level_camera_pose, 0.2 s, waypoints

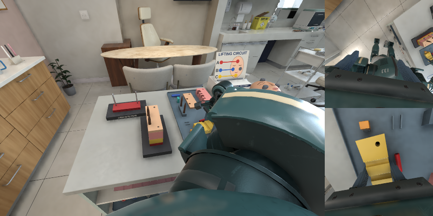R 234 474 427, 0 100 0, -28 0 96, 56. L -260 -12 -48, 0 100 0, 62 0 79, 110. Base. Head -52 40. Camera 1375, 0 64 77, 100 0 0
R558618357500600500472500596056 L435497238500600500562500579110 B500500500 E500500

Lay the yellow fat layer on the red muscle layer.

R558616356500600500472500596042
